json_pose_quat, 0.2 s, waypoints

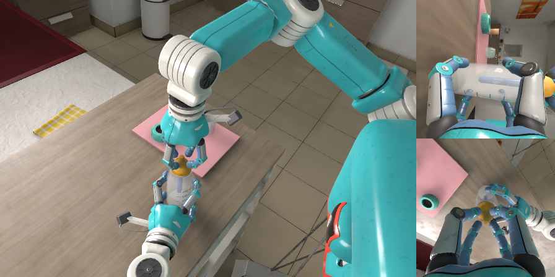R 469 -27 161, 0 1 -100, 29 96 0, 24, tips 0 -19 123, 19 0 123, 0 19 123, -19 0 123. L 468 -23 53, 14 -97 -19, 71 -3 70, 76, tips 0 46 123, 45 0 123, 0 -44 123, -43 0 122. Base. Camera 354 313 611, 14 -67 -73, -94 -32 12
{"right": {"position": [0.469, -0.027, 0.161], "rotation": [0.001, -0.146, -0.989, -0.003], "gripper": 0.024, "thumb": [0.000, -0.019, 0.123], "index": [0.019, 0.000, 0.123], "middle": [0.000, 0.019, 0.123], "ring": [-0.019, 0.000, 0.123]}, "left": {"position": [0.468, -0.023, 0.053], "rotation": [0.607, 0.690, 0.342, -0.197], "gripper": 0.076, "thumb": [0.000, 0.046, 0.123], "index": [0.045, 0.000, 0.123], "middle": [0.000, -0.044, 0.123], "ring": [-0.043, 0.000, 0.122]}, "base": [0.000, 0.000, 0.000]}

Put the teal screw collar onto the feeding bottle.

{"right": {"position": [0.471, -0.032, 0.181], "rotation": [0.002, -0.102, -0.995, -0.002], "gripper": 0.033, "thumb": [0.000, -0.023, 0.123], "index": [0.023, 0.000, 0.123], "middle": [0.000, 0.023, 0.123], "ring": [-0.023, 0.000, 0.123]}, "left": {"position": [0.469, -0.022, 0.053], "rotation": [0.610, 0.687, 0.342, -0.200], "gripper": 0.062, "thumb": [0.001, 0.028, 0.120], "index": [0.010, -0.004, 0.113], "middle": [0.008, -0.010, 0.112], "ring": [-0.017, -0.005, 0.116]}, "base": [-0.001, 0.000, -0.001]}
